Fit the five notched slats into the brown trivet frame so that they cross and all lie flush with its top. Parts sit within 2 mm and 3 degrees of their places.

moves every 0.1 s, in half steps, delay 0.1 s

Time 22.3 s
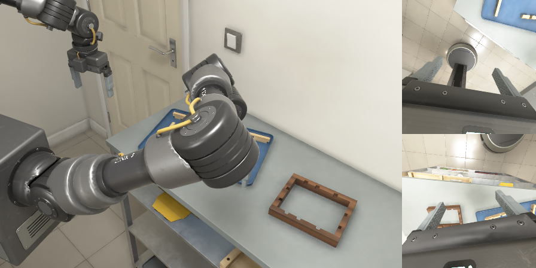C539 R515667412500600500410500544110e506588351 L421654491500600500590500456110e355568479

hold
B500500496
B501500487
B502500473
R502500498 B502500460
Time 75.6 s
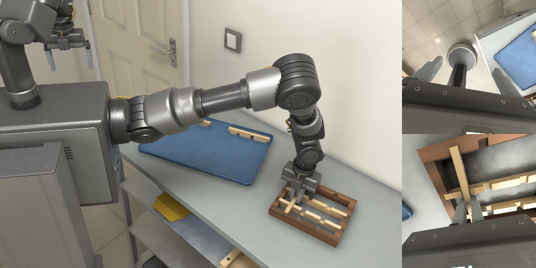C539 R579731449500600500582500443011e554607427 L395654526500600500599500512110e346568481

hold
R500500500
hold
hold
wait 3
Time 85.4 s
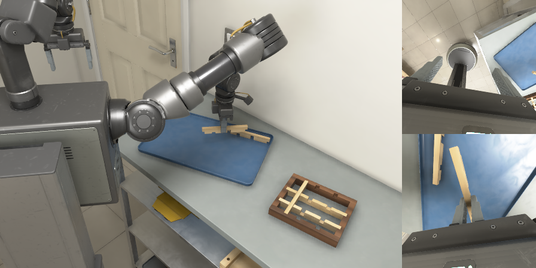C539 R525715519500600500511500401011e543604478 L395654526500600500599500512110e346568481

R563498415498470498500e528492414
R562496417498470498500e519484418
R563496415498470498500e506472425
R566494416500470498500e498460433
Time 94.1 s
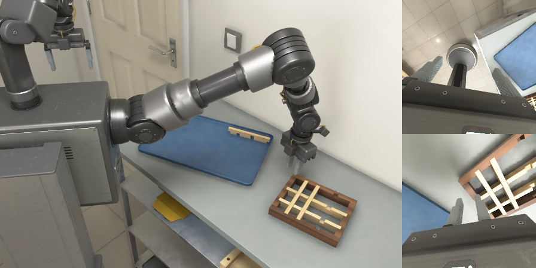C539 R578715470500600500548500412027e550597438 L395654526500600500599500512110e346568481

R469498584500540500500
R471498584500540500503
R472498586500540500500
R470498586500540500500
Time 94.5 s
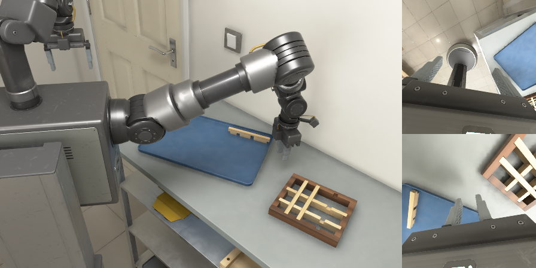C539 R572715487500600500522500403030e552602444 L395654526500600500599500512110e346568481

R467500585500540500500
R468500587500540500500
R468500587500538500500
R466502589500538500503
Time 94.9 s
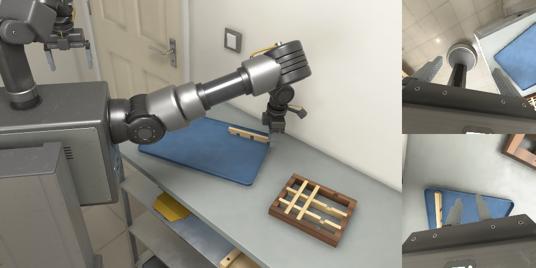C539 R566715505500600500495500400030e554610452 L395654526500600500599500512110e346568481

R464502588502538500500
R461504586502538500500
R456508587502534500500
R449518587500528500500
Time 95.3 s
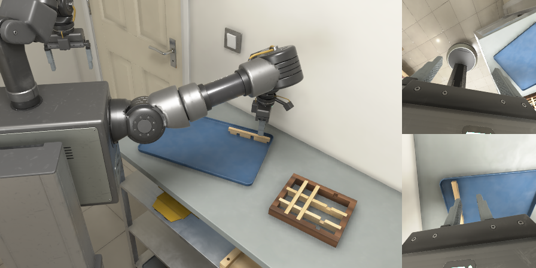C539 R559715522500600500468500405033e554618465 L395654526500600500599500512110e346568481

R450524572500518502500
R459526548
R476516524
hold
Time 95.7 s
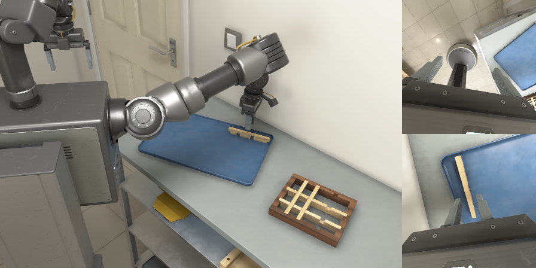C539 R550720534500600499458499409033e547618481 L394654527500600500599500512110e346568481

R498498500502500500500
hold
hold
R498516502
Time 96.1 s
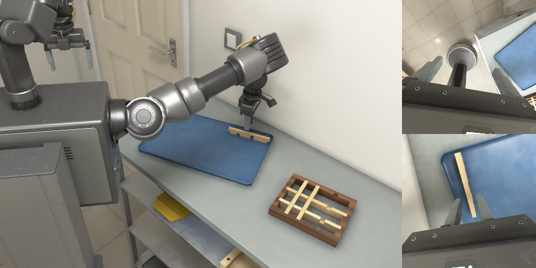C539 R549720535500600500458500409033e547618482 L395654526500600500599500512110e346568481

R498532502
R500546500
R498548502
R498542502
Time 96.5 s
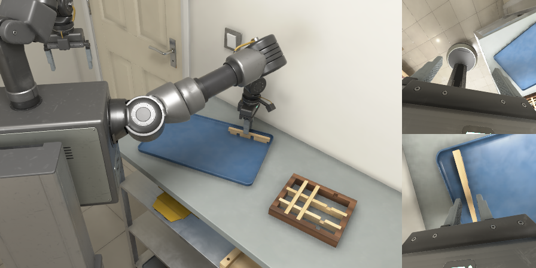C539 R549727535500600500458500409033e546620484 L395654526500600500599500512110e346568481

R498528502
R500514500
hold
R500500498
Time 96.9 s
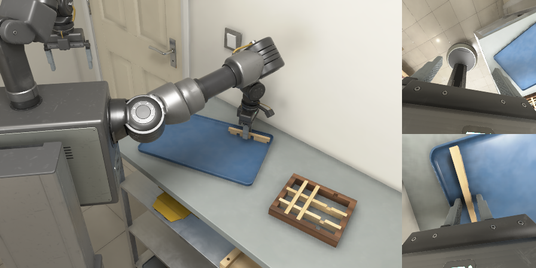C539 R549732535500600500458500409033e546624486 L395654526500600500599500512110e346568481

R500500498500498500467
hold
hold
hold
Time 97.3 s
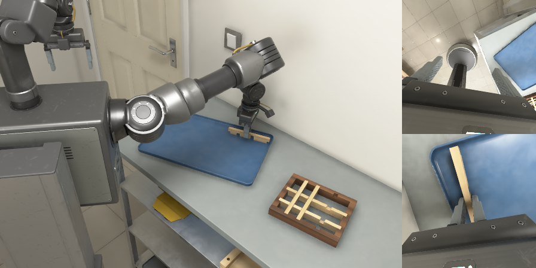C539 R549732535500600500459500409012e546624486 L395654526500600500599500512110e346568481

hold
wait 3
R500478500
R500454502
R502428498
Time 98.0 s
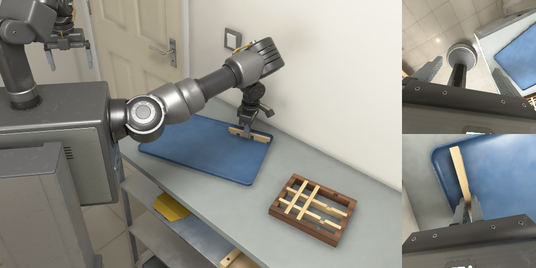C539 R549731535500600500459500409011e546623486 L395654526500600500599500512110e346568481

R503420487500496498500
R517436457500484498500
R529462428500470500500
R539484408498462500500e541508405
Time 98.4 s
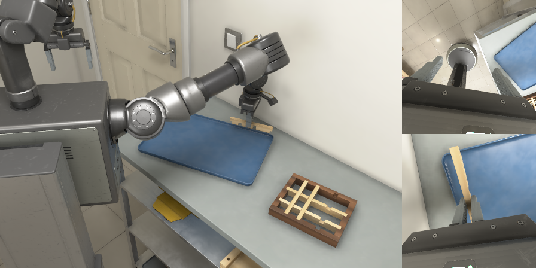C539 R550717532501600501463501407011e548616478 L395654526500600500599500512110e346568481

R539492408498460500500e527492416
R539498408498460500500e514474425
R539498406498460500500e505460429
R538496404498460498500
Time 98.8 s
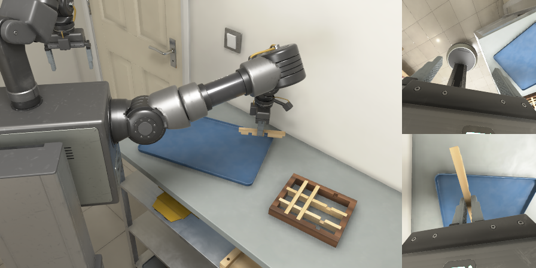C539 R559715515500600501488501401011e554615460 L395654526500600500599500512110e346568481

R540494403500460498500
R540496403500462500500
R539498406500462500500
R539500408498462500500
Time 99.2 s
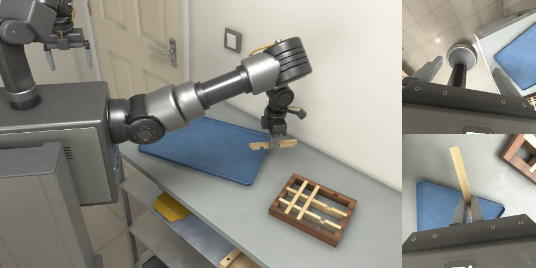C539 R566714496500600500516500401011e553606448 L395654526500600500599500512110e346568481

R540500410498462500500
R541500407500462500500
R541500405500462500500
R541502405500462498500
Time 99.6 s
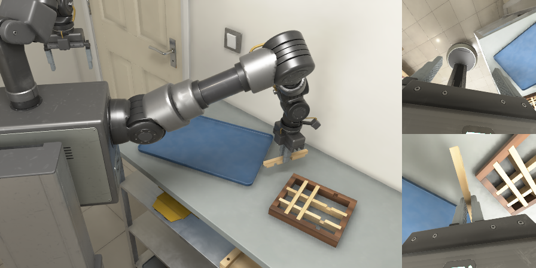C539 R574715478500600500541500409011e551599440 L395654526500600500599500512110e346568481

R542502409500462498500
R544502411500462500500
R545500415500464500500
R547504414500466500500
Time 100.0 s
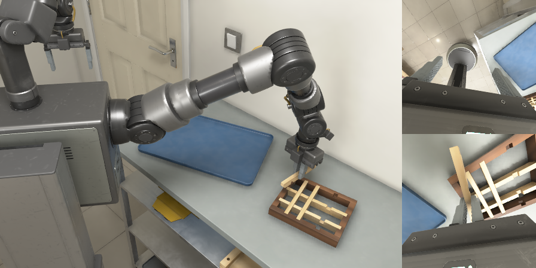C539 R583715459500600500564500423011e549596434 L395654526500600500599500512110e346568481

R547508416500468498500
R550518420500474498500
R552524429500482500500
R546526447500490500500
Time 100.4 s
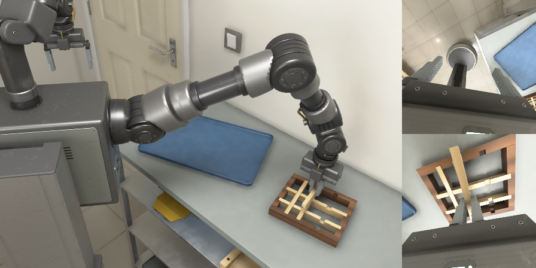C539 R592717442501600500579500439011e550598430 L395654526500600500599500512110e346568481

R536524466
R519514484
hold
hold
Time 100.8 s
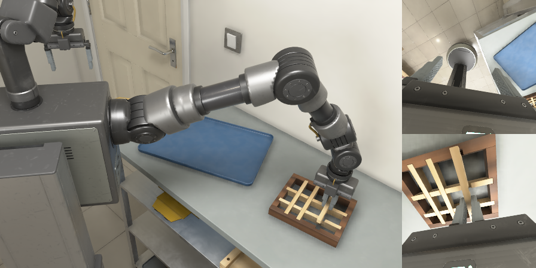C539 R600722435500600500582500442011e553605429 L395654526500600500599500512110e346568481

hold
hold
R500504500
R500508500
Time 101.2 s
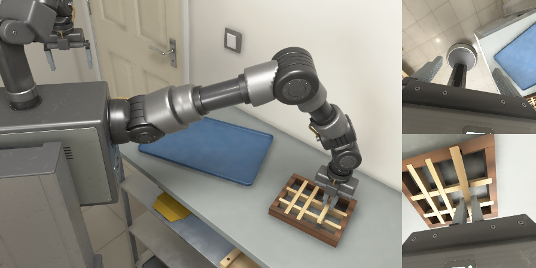C539 R600721434501600500582500442011e553605429 L395654526500600500599500512110e346568481

R500512498
R500512498
R500512498
R500512498
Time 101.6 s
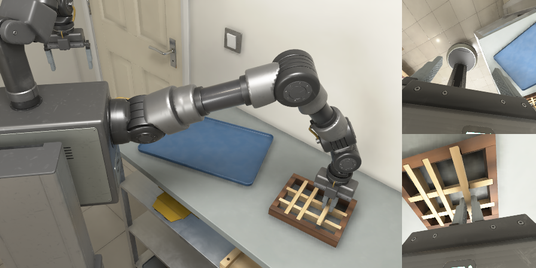C539 R600724434500600500582500442011e554606429 L395654526500600500599500512110e346568481

R500512498
R498510500
R498508500
R498508500
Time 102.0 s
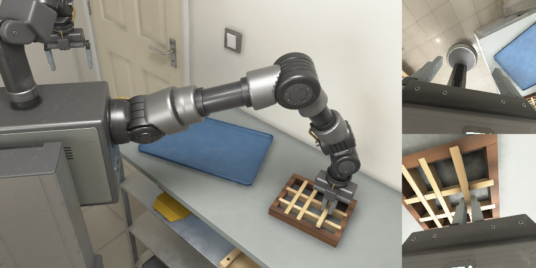C539 R600726434501600500582500442011e554608430 L395654526500600500599500512110e346568481

R498506500500500502500
R498504500
hold
hold
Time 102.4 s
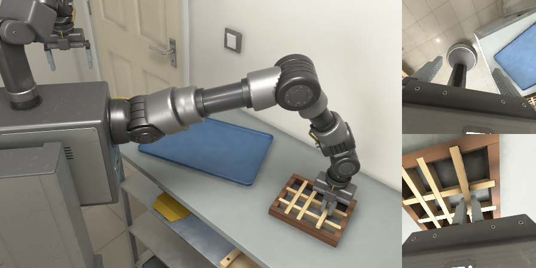C539 R600727434500600500582500443011e555609430 L395654526500600500599500512110e346568481

R498502500500500500500
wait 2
R500500500
R500502500
R500504500
R498506500
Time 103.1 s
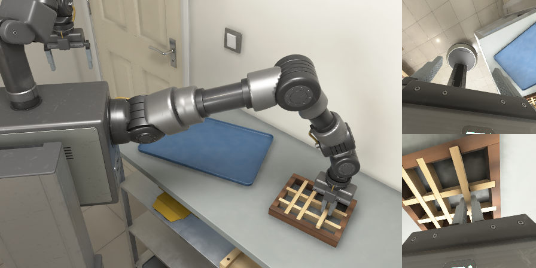C539 R600727434500600500582500443011e555609430 L395654526500600500599500512110e346568481

R498506500
R498506500
R498506500
R500498500
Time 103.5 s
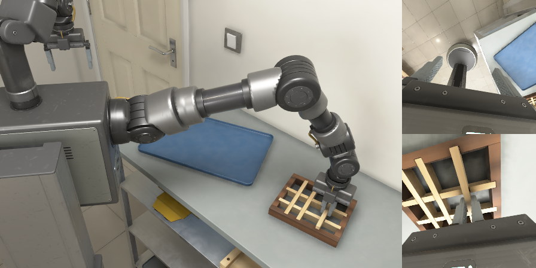C539 R600728434500600500582500443011e555610430 L395654526500600500599500512110e346568481

hold
hold
hold
R498498500
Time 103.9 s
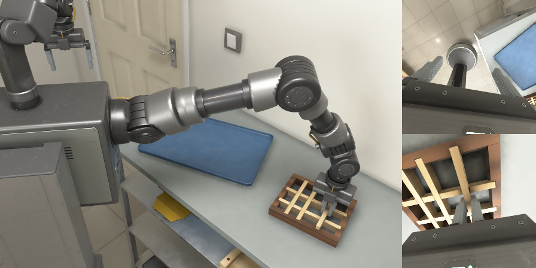C539 R600728434500600500582500443011e555610430 L395654526500600500599500512110e346568481

hold
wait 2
R500500500
R500502502
hold
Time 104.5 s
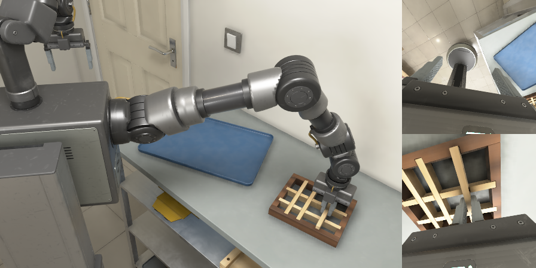C539 R600728434500600500582500443011e555610430 L395654526500600500599500512110e346568481

R500504500
R500504500
R500506500
R498506500
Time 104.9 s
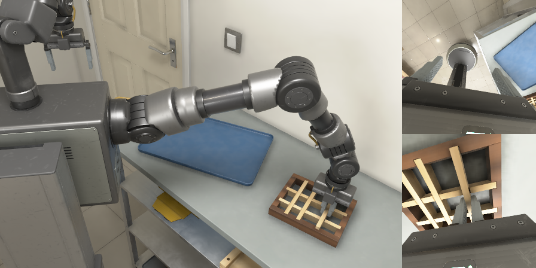C539 R600729434500600500582500443011e556611430 L395654526500600500599500512110e346568481

R498508500
R498506500
R498506502
R498506502
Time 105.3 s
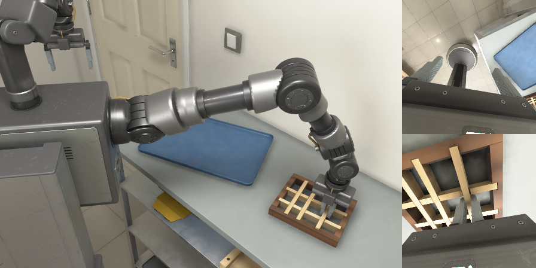C539 R600730434500600500582500443011e556612430 L395654526500600500599500512110e346568481

R498506500
hold
hold
R498502500
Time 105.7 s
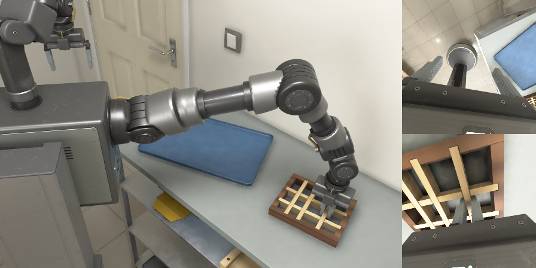C539 R600731435500600500582500443011e556613431 L395654526500600500599500512110e346568481

R498504500
hold
hold
R498506500
hold
hold
R498502500
R500500500500500500515
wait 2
